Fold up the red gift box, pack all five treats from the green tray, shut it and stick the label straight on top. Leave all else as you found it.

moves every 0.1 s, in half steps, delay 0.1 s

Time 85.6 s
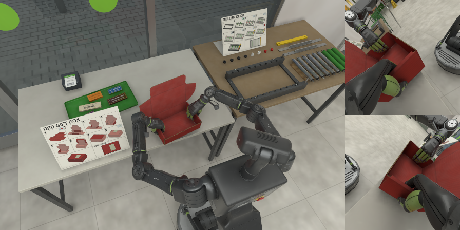C557 R544816457501600500412501453004t516539622i521557624m504559624r487559621l473560609e625763429 L485816427500600499405500470002t517459621i521440625m503443625r488445623l473446608e469780351

hold
B501500500
B506500498
Ri499485494r501496499 B515499495
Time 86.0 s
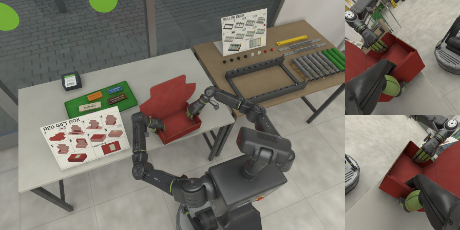C557 R544816457501600500412501453004t516539622i521557624m504559624r487559621l473560609e625763429 L485816427500600499405500470002t517459621i521440625m503443625r488445623l473446608e469780351

B526498492
Lr500501500 B535498490
B542497488
B547496486
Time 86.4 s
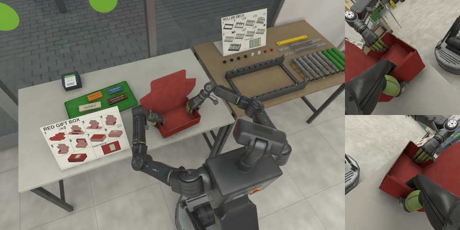C557 R544816469501600500410501455004t515539622i520557624m504559624r488559621l472560609e624763438 L484816441500600499404500472002t517459621i521440625m503443625r487445623l473446608e467780363

Lm502513493r500499500 B551496485
B553496484
B554496484
Lt499471484m501511495r501506497 B552496484
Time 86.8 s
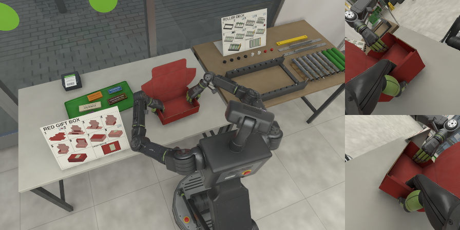C557 R545816493501600500409501460004t515539622i520557624m504559624r488559621l472560609e623763457 L483816467500600499403500477002t517459621i521440625m504443625r487444623l473446608e463780389

B549497486
Rt503528486r500496498 Lt499470483m500512494r500504499 B544497487
B537498489
B528498491
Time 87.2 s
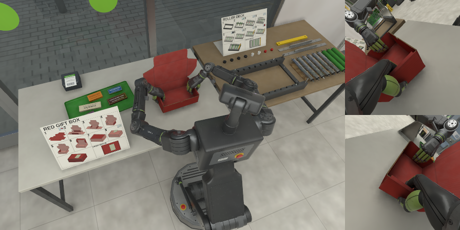C557 R546817516501600500407501464004t515539622i520557624m504559624r487559621l472560609e624763478 L484817493500600499402500481002t517459621i521440625m504443625r487446622l473446608e460780418

Lr500499500 B519499494
B509499498
hold
Lr500502499
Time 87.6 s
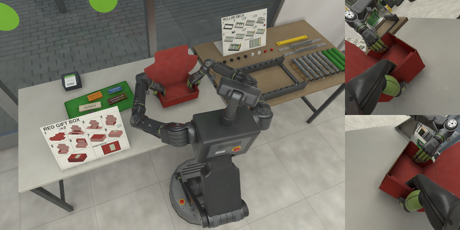C557 R547816521501600500406501465004t515539622i520557624m504559624r487559621l472560609e624763483 L484816499500600499402500482002t516459621i521440625m503443625r487445623l473446608e459780425

Lr501506497
Lr501504499
hold
hold
